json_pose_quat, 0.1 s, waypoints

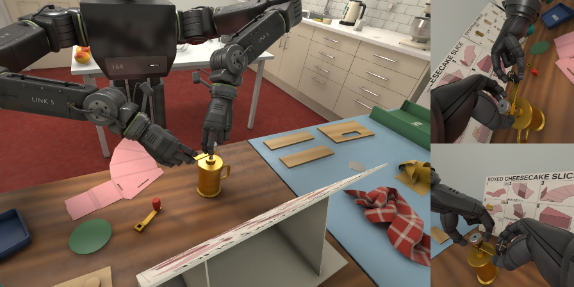R 523 71 958, -23 67 -71, 94 33 0, 23, tips 13 22 105, 20 57 105, 5 57 106, -8 34 56, -18 33 51. L 510 133 959, -2 3 -100, -85 53 3, 34, tips 12 -16 104, 20 -62 105, 5 -62 105, -8 -34 53, -18 -34 48. Base. Camera 957 -39 1316, -74 30 -59, 33 94 7
{"right": {"position": [0.523, 0.071, 0.958], "rotation": [0.311, -0.535, -0.754, -0.221], "gripper": 0.023, "thumb": [0.013, 0.022, 0.105], "index": [0.020, 0.057, 0.105], "middle": [0.005, 0.057, 0.106], "ring": [-0.008, 0.034, 0.056], "little": [-0.018, 0.033, 0.051]}, "left": {"position": [0.510, 0.133, 0.959], "rotation": [0.003, 0.486, -0.874, -0.018], "gripper": 0.034, "thumb": [0.012, -0.016, 0.104], "index": [0.020, -0.062, 0.105], "middle": [0.005, -0.062, 0.105], "ring": [-0.008, -0.034, 0.053], "little": [-0.018, -0.034, 0.048]}, "base": [0.000, 0.000, 0.000]}

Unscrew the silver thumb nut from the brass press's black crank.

{"right": {"position": [0.523, 0.071, 0.957], "gripper": 0.022, "index": [0.020, 0.057, 0.106], "middle": [0.005, 0.057, 0.105], "ring": [-0.009, 0.034, 0.056], "little": [-0.018, 0.034, 0.050]}, "left": {"position": [0.513, 0.134, 0.961], "rotation": [0.001, 0.217, -0.976, -0.006], "ring": [-0.008, -0.034, 0.055], "little": [-0.018, -0.033, 0.050]}, "base": [0.000, 0.001, 0.000]}
